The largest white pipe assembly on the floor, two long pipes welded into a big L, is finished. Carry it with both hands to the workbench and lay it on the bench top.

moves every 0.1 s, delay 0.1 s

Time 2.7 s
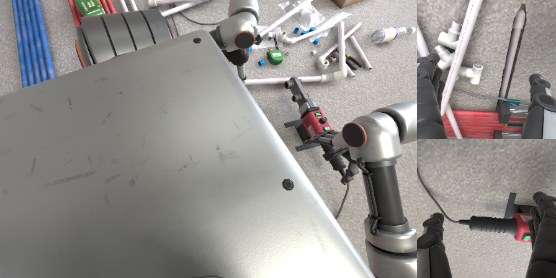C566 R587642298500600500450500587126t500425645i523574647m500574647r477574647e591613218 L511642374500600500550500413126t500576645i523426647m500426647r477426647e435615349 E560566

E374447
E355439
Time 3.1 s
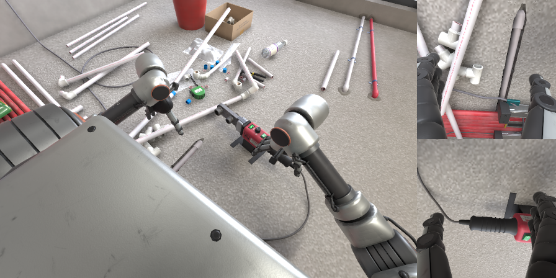C553 R540646332500600500412500547126t500425645i523574647m500574647r477574647e586617267 L435646356500600500588500453126t500576645i523426647m500426647r477426647e384619295 E528552

E332429
E336431
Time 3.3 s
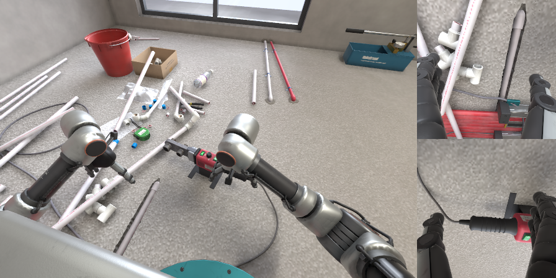C544 R500649338500600500401500512126t500425645i523574647m500574647r477574647e567620294 L394649323500600500599500488126t500576645i523426647m500426647r477426647e369622247 E507543

E346435
E362442
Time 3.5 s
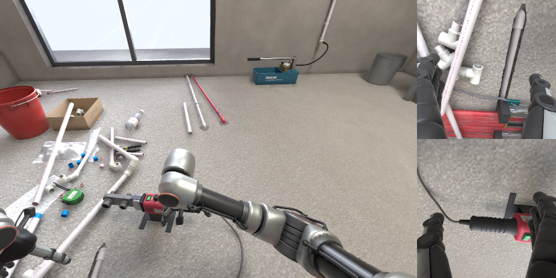C533 R453653327500600500405500468126t500425645i523574647m500574647r477574647e532624316 L364653267500600500595500532126t500576645i523426647m500426647r477426647e374626187 E481532

E383451
E408461
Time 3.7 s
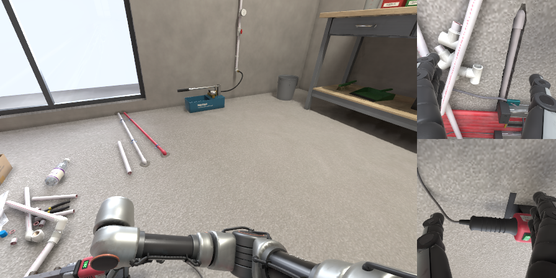C527 R432655314500600500415500448126t500425645i523574647m500574647r477574647e512626321 L359655236500600500585500552126t500576645i523426647m500426647r477426647e386628161 E468527

E437473
hold
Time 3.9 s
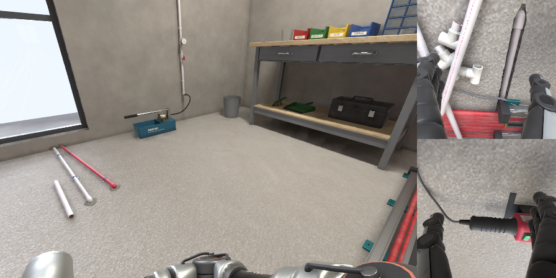C523 R417657299500600500427500432126t500425645i523574647m500574647r477574647e494628322 L360657208500600500573500568126t500576645i523426647m500426647r477426647e402630139 E457522

hold
hold
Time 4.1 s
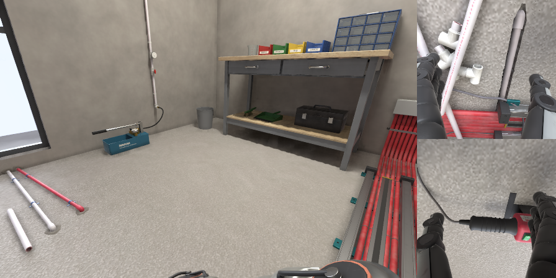C521 R412658293500600500432500427126t500425645i523574647m500574647r477574647e487629321 L362658198500600500568500573126t500576645i523426647m500426647r477426647e408630133 E453520

hold
hold
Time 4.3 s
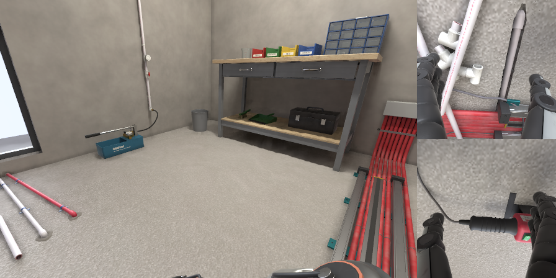C521 R411658292500600500433500426126t500425645i523574647m500574647r477574647e486629321 L362658197500600500567500574126t500576645i523426647m500426647r477426647e409631132 E452520

hold
hold
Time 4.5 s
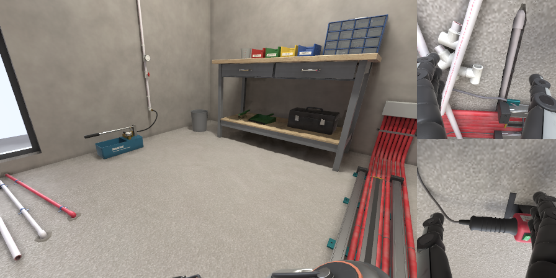C521 R411658292500600500433500426126t500425645i523574647m500574647r477574647e486629321 L362658197500600500567500574126t500576645i523426647m500426647r477426647e409631132 E452520

E503503
E522515
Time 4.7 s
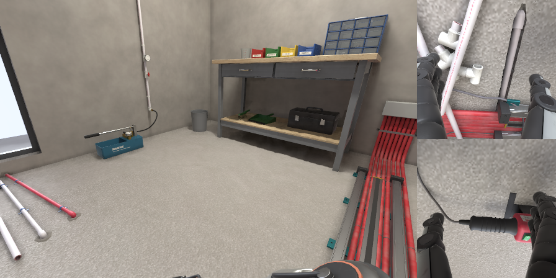C521 R411658292500600500432500426126t500425645i523574647m500574647r477574647e486629321 L362658197500600500567500574126t500576645i523426647m500426647r477426647e409631132 E452520

E554535
E587556
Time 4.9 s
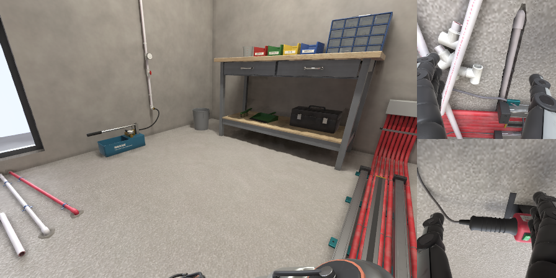C524 R417656299500600500426500432126t500425645i523574647m500574647r477574647e494628322 L360657209500600500574500568126t500576645i523426647m500426647r477426647e401629140 E457523

E611572
E619577
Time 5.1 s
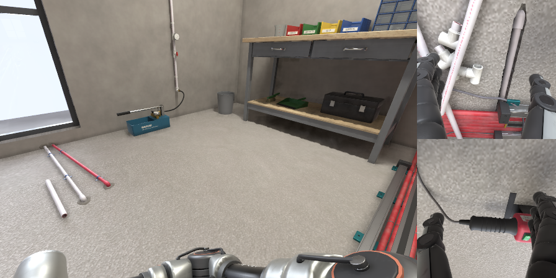C532 R436653317500600500413500451126t500425645i523574647m500574647r477574647e516625321 L359653242500600500587500549126t500576645i523426647m500426647r477426647e384626165 E470532

E609571
E583554
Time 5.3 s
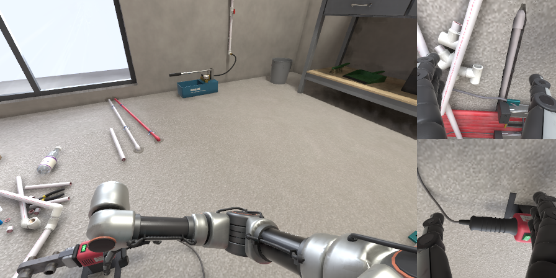C542 R461649331500600500403500475126t500425645i523574647m500574647r477574647e539621314 L367650278500600500597500525126t500576645i523426647m500426647r477426647e371622198 E485542

E548532
hold
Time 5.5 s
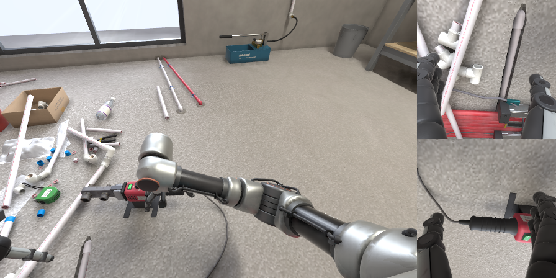C547 R473648336500600500401500487126t500425645i523574647m500574647r477574647e549619310 L374648294500600500599500513126t500576645i523426647m500426647r477426647e369621214 E492546

hold
hold
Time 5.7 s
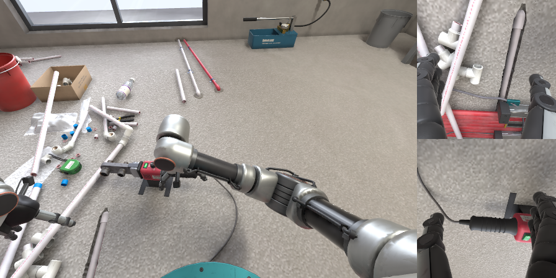C548 R477647337500600500400500491126t500425645i523574647m500574647r477574647e552619308 L377648300500600500600500509126t500576645i523426647m500426647r477426647e368620220 E495548

hold
hold
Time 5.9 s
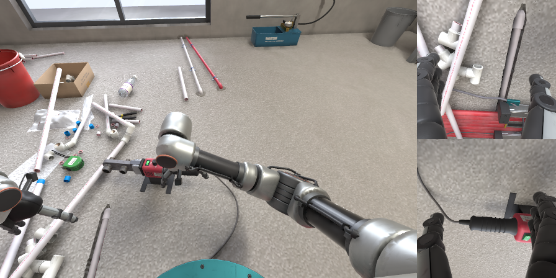C549 R478647337500600500400500491126t500425645i523574647m500574647r477574647e553619308 L377648300500600500600500509126t500576645i523426647m500426647r477426647e368620221 E495548

hold
B500501501
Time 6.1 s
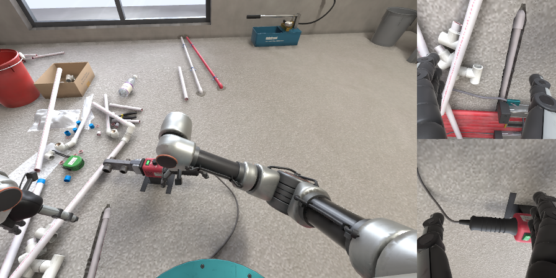C549 R478647337500600500400500491126t500425645i523574647m500574647r477574647e553619308 L377648300500600500600500509126t500576645i523426647m500426647r477426647e368620221 E495548

B500504508
B500509520
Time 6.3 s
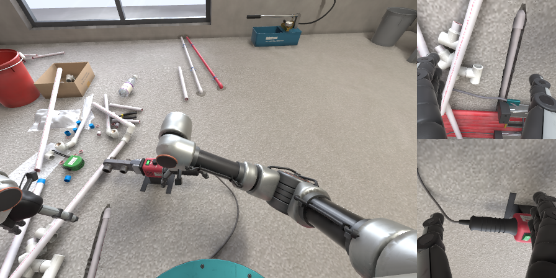C549 R478647337500600500400500491126t500425645i523574647m500574647r477574647e552619308 L377648300500600500600500509126t500576645i523426647m500426647r477426647e367620220 E495548

B500514533
B501519544
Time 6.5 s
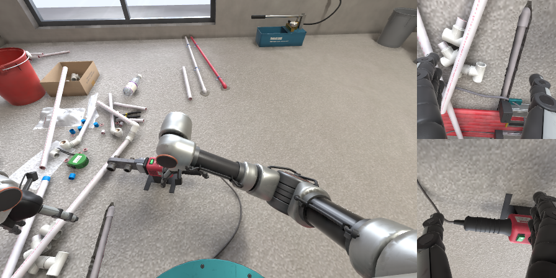C549 R478647337500600500400500491126t500425645i523574647m500574647r477574647e550619308 L377648300500600500600500509126t500576645i523426647m500426647r477426647e367620218 E495548

B502524553
B502528561
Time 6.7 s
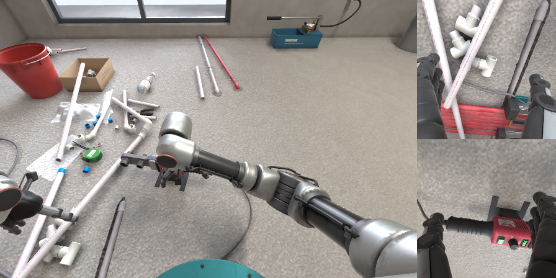C549 R478647337500600500400500491126t500425645i523574647m500574647r477574647e549619309 L377648300500600500600500509126t500576645i523426647m500426647r477426647e366620218 E495548

B504531568
B507532572
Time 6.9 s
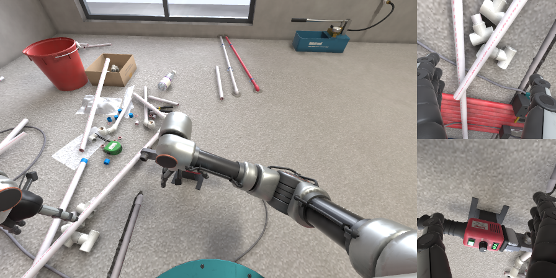C549 R478647337500600500400500491126t500425645i523574647m500574647r477574647e552619308 L377648300500600500600500509126t500576645i523426647m500426647r477426647e368620221 E495548

B508533574
B509532574
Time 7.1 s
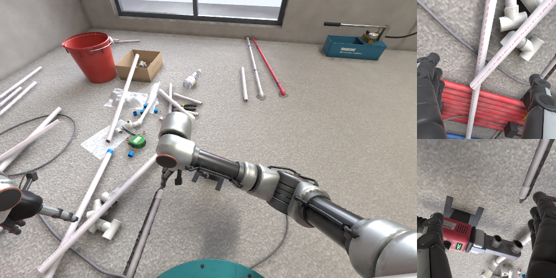C549 R478647337500600500400500491126t500425645i523574647m500574647r477574647e548619310 L377648300500600500600500509126t500576645i523426647m500426647r477426647e366620217 E495548

B512530572
B513527567
